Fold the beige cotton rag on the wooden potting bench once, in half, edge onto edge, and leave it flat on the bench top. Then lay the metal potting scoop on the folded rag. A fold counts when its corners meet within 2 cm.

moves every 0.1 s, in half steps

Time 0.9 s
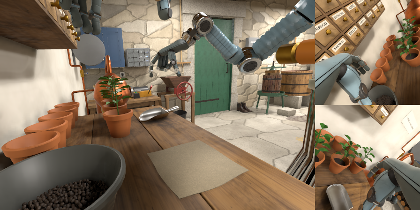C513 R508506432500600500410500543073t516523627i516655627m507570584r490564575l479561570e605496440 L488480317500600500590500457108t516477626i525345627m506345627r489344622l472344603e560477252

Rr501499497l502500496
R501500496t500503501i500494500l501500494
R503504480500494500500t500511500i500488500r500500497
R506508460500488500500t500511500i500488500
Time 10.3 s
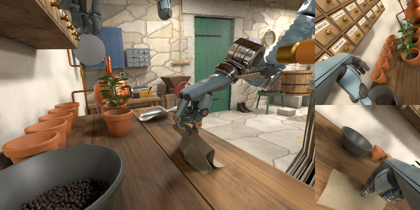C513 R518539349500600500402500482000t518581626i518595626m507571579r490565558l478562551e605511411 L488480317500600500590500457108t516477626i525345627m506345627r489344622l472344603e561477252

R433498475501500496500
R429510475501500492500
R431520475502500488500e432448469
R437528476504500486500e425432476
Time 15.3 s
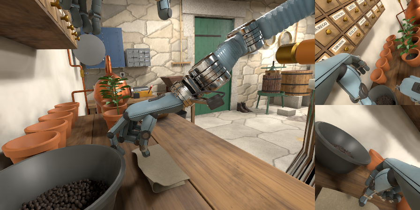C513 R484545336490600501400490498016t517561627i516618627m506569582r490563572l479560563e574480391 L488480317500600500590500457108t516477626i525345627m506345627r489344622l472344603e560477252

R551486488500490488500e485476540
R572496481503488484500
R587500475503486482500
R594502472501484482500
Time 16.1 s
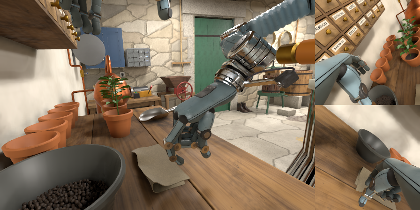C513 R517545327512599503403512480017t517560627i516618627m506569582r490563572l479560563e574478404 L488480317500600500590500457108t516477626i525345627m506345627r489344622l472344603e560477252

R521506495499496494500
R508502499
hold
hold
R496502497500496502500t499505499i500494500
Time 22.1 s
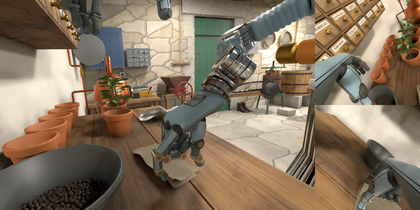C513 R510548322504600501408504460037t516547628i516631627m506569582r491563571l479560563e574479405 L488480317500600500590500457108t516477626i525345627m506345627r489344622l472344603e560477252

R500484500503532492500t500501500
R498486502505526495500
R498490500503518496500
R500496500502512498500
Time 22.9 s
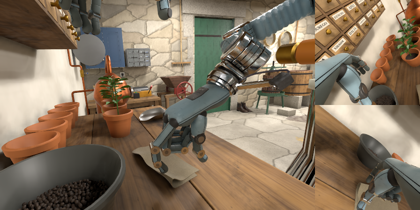C513 R510545323509600502403509476036t516548628i516631627m506569582r491563571l479560563e574479399 L488480317500600500590500457108t516477626i525345627m506345627r489344622l472344603e560477252

R515496508500490500500
R513502508
R507510505
R500514498
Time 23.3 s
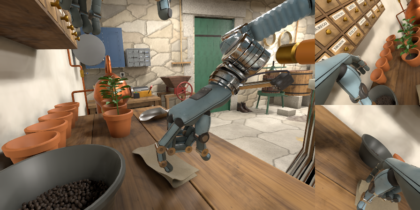C513 R513546324509600503404509472036t516548628i516631627m506569582r491563571l479560563e574480403 L488480317500600500590500457108t516477626i525345627m506345627r489344622l472344603e560477252

R495514495
R491512494
R491510494
R491510493e498498488
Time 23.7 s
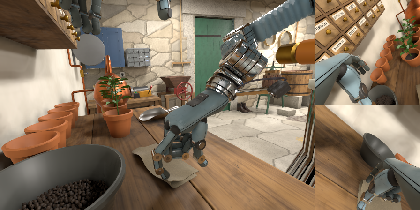C513 R511548323509600503404509472036t516548628i516631627m506569582r491563571l479560563e574481400 L488480317500600500590500457108t516477626i525345627m506345627r489344622l472344603e560477252

R491510493e498498486
R491508494e500500488
R492508497
R496506497
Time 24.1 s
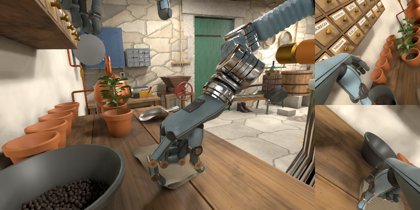C513 R509551321509600503404509472036t516548628i516631627m506569582r491563571l479560563e574480397 L488480317500600500590500457108t516477626i525345627m506345627r489344622l472344603e560477252

R498504498
R500504500
hold
hold
hold
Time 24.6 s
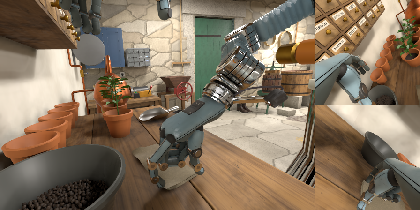C513 R509551321509600503404509472036t516548628i516631627m506569582r491563571l479560563e574481396 L488480317500600500590500457108t516477626i525345627m506345627r489344622l472344603e560477252

R498490500
R498480500
R498474500
R498474502
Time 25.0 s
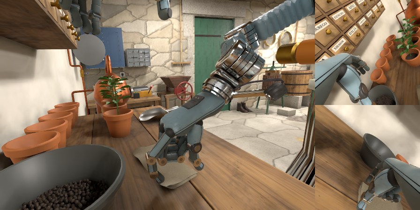C513 R508548321509600503404509472036t516548628i516631627m506569582r491563571l479560563e574479397 L488480317500600500590500457108t516477626i525345627m506345627r489344622l472344603e560477252

R497472506
R496470512
R497466516e488470522
R499468520e488466524
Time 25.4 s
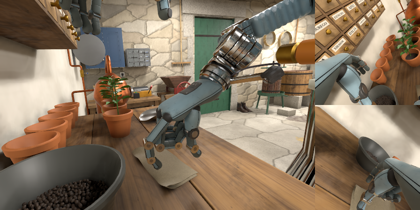C513 R507542323509600503404509472036t516548628i516631627m506569582r491563571l479560563e572475400 L488480317500600500590500457108t516477626i525345627m506345627r489344622l472344603e560477252

R500482512e494482515
hold
hold
R500498500
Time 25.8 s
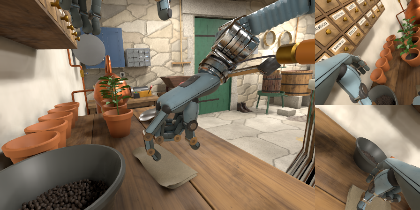C513 R507539325509600503404509472036t516548628i516631627m506569582r491563571l479560563e571473402 L488480317500600500590500457108t516477626i525345627m506345627r489344622l472344603e560477252

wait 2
Rt500499500i501501500
Rt500494501i502507501m500504512r500500506l501500502
Rt500487501i505516501m499526535r499508527l502500519
Rt500479499i506517500m499561544r497546551l499521547
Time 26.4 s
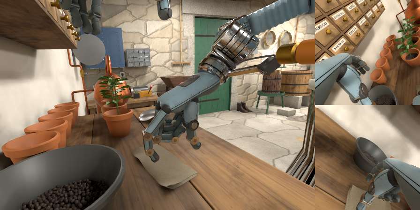C513 R507539325509600503404509472047t516543629i518638628m506574597r491563581l480559568e571473402 L488480317500600500590500457108t516477626i525345627m506345627r489344622l472344603e560477252

Ri507516499m500571533r496575547l493563551
Rt500485497i505510499m501553511r498576525l491593519
Rm501525499r501551500l493569498
Rt500496499m501515497r502523495l499535486
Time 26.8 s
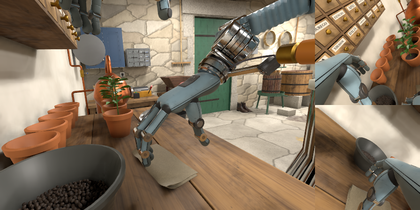C513 R507539325509600503404509472108t516523626i525655628m506645629r487645627l472645611e571473402 L488480317500600500590500457108t516477626i525345627m506345627r489344622l472344603e560477252

Rr501511496l500510493
R501498504t500505502i500494500m500494499r500497498l501499498
R505496521500506502500t500522502i500488500m500489500r500490499l500488501
R507494544499514504500t500520501i500489500m500488500r500489499
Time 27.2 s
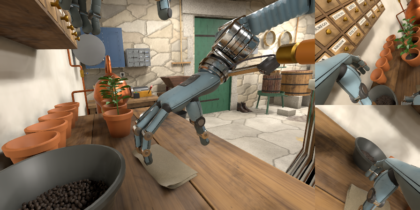C513 R508539326508600503404508474102t516529628i525649628m507645627r488648623l473647607e571473404 L488480317500600500590500457108t516477626i525345627m506345627r489344622l472344603e560477252

R509490570501522504500i500489500m500488500r500489500l500490499
R512488589503528505500t500504499i500488500m500488500r500488500l500490499e511500556
R513486599503532505500i500489500m500488500r500488500l500489499e515496559
R514486603503534505500t500501498i500489500m500488500r500488500l500489499e519500560
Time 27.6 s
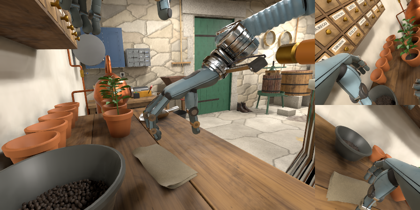C513 R509536342505600502401505491076t516541630i525635628m507633627r489635622l473634607e574474416 L488480317500600500590500457108t516477626i525345627m506345627r489344622l472344603e560477252

R514484605503534507500t500503498i500488500m500488500r500488500l500495500e521500558
R513486607503534507500t500508500i500488500m500495500r500495500l500495500e522500554
R511486607505534505500t500512500i500495500m500496500r500495500l500496500e522500550
R512488605505534505500t500512500i500497500r500497500e523500546
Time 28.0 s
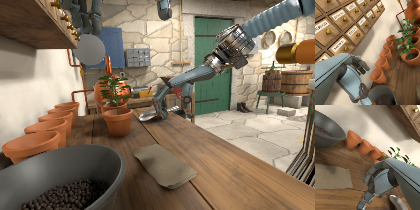C513 R512533368500600504402499520056t516549628i525621628m507621627r489623622l473624606e579474429 L488480317500600500590500457108t516477626i525345627m506345627r489344622l472344603e560477252

R510488605503534505500t500501500m500499500e525498545
R509490607503534505500t500503500i499494499m500497499r500498500e526498543
R507492606505534507500t500505500i500499500m500499500e526498541
R505494606505534507500t500507500i500497500m500498500e525498536
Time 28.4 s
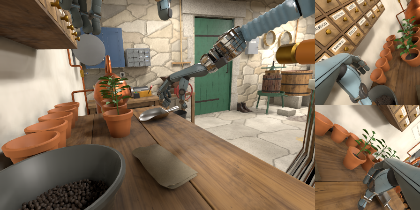C513 R514530392496600506411493545046t516555628i525617627m506618627r489620622l473623606e585474439 L488480317500600500590500457108t516477626i525345627m506345627r489344622l472344603e560477252

R505496606503534505500t500504499i500502500m500501500e525498534
R503496606503534505500m500501500e526498530
R501496606503534507500i500502500e522496526
R501498606505534507500t500499500e521496524
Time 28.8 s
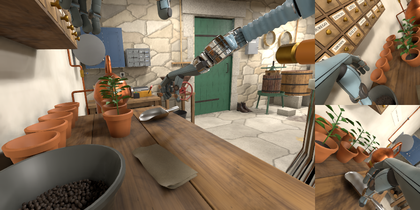C513 R514529416494599509426489566042t516560627i525619627m507619627r489620622l473623606e591473446 L488480317500600500590500457108t516477626i525345627m506345627r489344622l472344603e560477252

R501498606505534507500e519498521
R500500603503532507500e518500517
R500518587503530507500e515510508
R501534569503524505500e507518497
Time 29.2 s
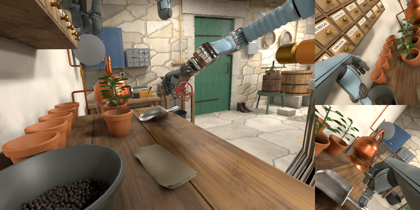C513 R514531438492599514445484582043t516559627i525619627m507619627r489620622l473623606e595474449 L488480317500600500590500457108t516477626i525345627m506345627r489344622l472344603e560477252

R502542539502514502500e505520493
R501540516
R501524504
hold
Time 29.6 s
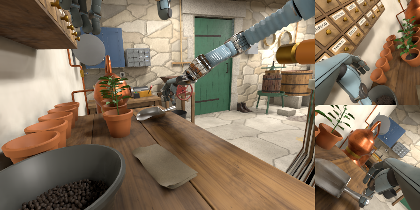C513 R515538444492599515451483585044t516559627i525619627m507619627r489620622l473623606e596477448 L488480317500600500590500457108t516477626i525345627m506345627r489344622l472344603e560477252

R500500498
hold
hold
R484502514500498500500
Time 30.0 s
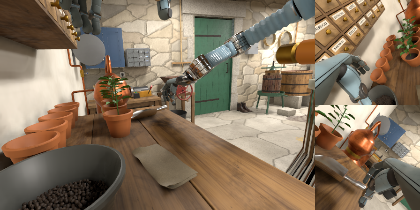C513 R514538444492599515451483585044t516559627i525619627m507619627r489620622l473623606e596477448 L488480317500600500590500457108t516477626i525345627m506345627r489344622l472344603e560477252

R465506529500496500500
R451510539500494500500
R445514542500494502500
R458526534e483502481
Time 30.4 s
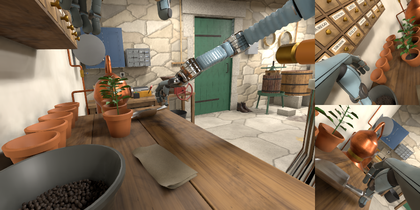C513 R504541452491599514447483583044t516559627i525619627m507619627r489620622l473623606e593477446 L488480317500600500590500457108t516477626i525345627m506345627r489344622l472344603e560477252

R477538519
R491538507
R500532500
R502518500
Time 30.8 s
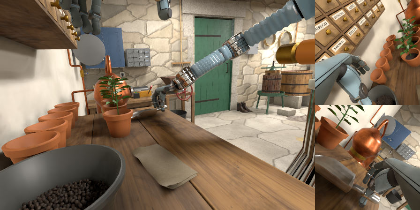C513 R501549454491599514447483583044t516559627i525619627m507619627r489620622l473623606e591480441 L488480317500600500590500457108t516477626i525345627m506345627r489344622l472344603e560477252

hold
R500500500500498500500
hold
hold
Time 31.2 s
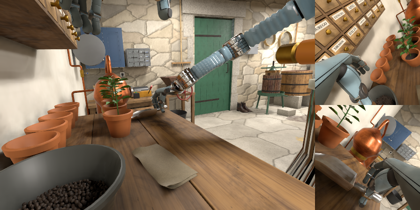C513 R501550454491599514446483583044t516559627i525619627m507619627r489620622l473623606e591481441 L488480317500600500590500457108t516477626i525345627m506345627r489344622l472344603e560477252

Rt500505499i500495500m500495500r500495500l500495500
hold
Rt500505499i500495500m500495500r500495500l500495500
Rt500505499i500495500m500495500r500495500l500495500
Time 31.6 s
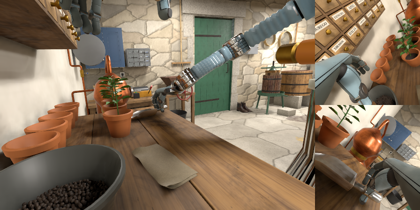C513 R501550454491599514447483583032t517565627i525614627m506614627r489615622l472617606e591481441 L488480317500600500590500457108t516477626i525345627m506345627r489344622l472344603e560477252

Rt499505502i500495500m500495500r500495500l500495500
Rt500505500i500495500m500495500r500495500l500495500
Rt500506499i500495500m500495500r500495500l500495500
Ri500495500m500495500r500495500l500495500
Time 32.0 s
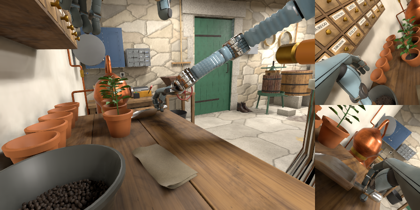C513 R501550454491599514447483583019t516572627i525608627m506608627r489609622l472611606e591481441 L488480317500600500590500457108t516477626i525345627m506345627r489344622l472344603e560477252

Rt500503499i500495500m500495500r500495500l500495500
Rt500499502i500495500m500501500r500500499l500495500
Rt500497502i500495500m500501500r500501500l500495500
Rt500502499i500498499m500498499r500499500l500496500
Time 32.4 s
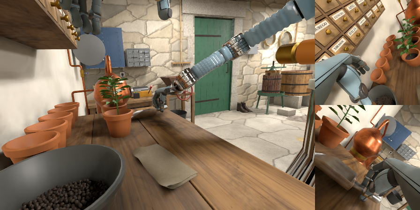C513 R501550454491599514446483583018t516571628i525604628m507607627r489607622l472605606e591481441 L488480317500600500590500457108t516477626i525345627m506345627r489344622l472344603e560477252

Rt500512496i499493498m500494499r500498500
Rt501522493i498489497m500492498r500497499
Rt502522493i498487496m500493498r500496499
Ri498486496m499491498l500498500
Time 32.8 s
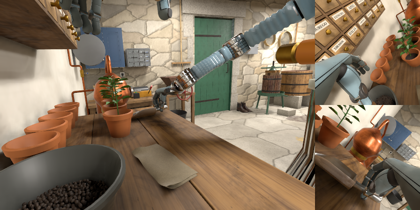C513 R501550454491599514447483583012t516575627i525603627m507605627r489606622l472603606e591481441 L488480317500600500590500457108t516477626i525345627m506345627r489344622l472344603e560477252

Rt503523488i498481495m499486497l500494500
hold
hold
R508488501502496500500
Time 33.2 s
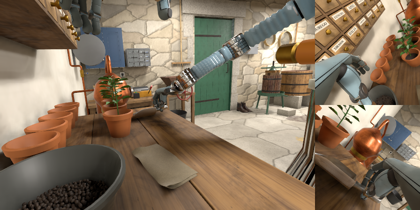C513 R501549454490598514446483582012t516574627i526601627m506604628r489605622l472597606e591481441 L488480317500600500590500457108t516477626i525345627m506345627r489344622l472344603e560477252

R515476504502490500500
R521466507500482502500
R526460504502478502500
R528462490502476502500
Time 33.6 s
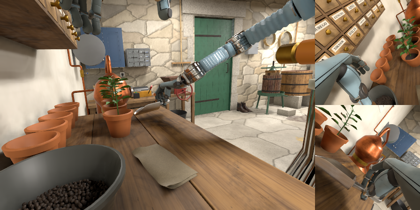C513 R506542455487598515435480574012t516574626i526601628m506604628r489605622l472597606e598476451 L488480317500600500590500457108t516477626i525345627m506345627r489344622l472344603e560477252

R528468478502474502500e536470542
R523478469502478500500
R519488467500482500500
R511496480
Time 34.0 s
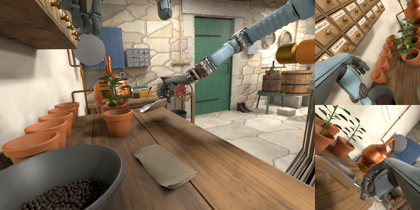C513 R511538449484598514425479563012t516574626i526601628m506604628r489605622l472597606e605472458 L488480317500600500590500457108t516477626i525345627m506345627r489344622l472344603e560477252

hold
R500500498
hold
R501498496500498500500
